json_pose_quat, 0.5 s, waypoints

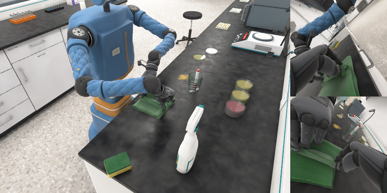R 587 -233 47, 0 3 -100, 22 97 3, 0, tips 15 35 125, 24 52 125, 6 45 64, -14 43 57. L 468 -230 50, 16 -33 -93, -17 92 -35, 0, tips 14 -36 124, 24 -53 125, 6 -45 64, -14 -42 57. Camera 897 -882 693, -42 64 -64, 85 53 -2
{"right": {"position": [0.587, -0.233, 0.047], "rotation": [0.003, -0.112, -0.994, -0.014], "gripper": 0.000, "thumb": [0.015, 0.035, 0.125], "index": [0.024, 0.052, 0.125], "middle": [0.006, 0.045, 0.064], "ring": [-0.014, 0.043, 0.057]}, "left": {"position": [0.468, -0.230, 0.050], "rotation": [0.064, -0.098, 0.978, -0.174], "gripper": 0.000, "thumb": [0.014, -0.036, 0.124], "index": [0.024, -0.053, 0.125], "middle": [0.006, -0.045, 0.064], "ring": [-0.014, -0.042, 0.057]}}

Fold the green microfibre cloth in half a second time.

{"right": {"position": [0.587, -0.247, 0.065], "rotation": [0.002, -0.112, -0.994, -0.014], "gripper": 0.018, "thumb": [0.017, 0.023, 0.123], "index": [0.026, 0.070, 0.124], "middle": [0.006, 0.043, 0.074], "ring": [-0.013, 0.041, 0.066]}, "left": {"position": [0.466, -0.244, 0.069], "rotation": [0.063, -0.097, 0.978, -0.174], "gripper": 0.019, "thumb": [0.017, -0.021, 0.124], "index": [0.025, -0.070, 0.124], "middle": [0.006, -0.044, 0.075], "ring": [-0.013, -0.040, 0.067]}}
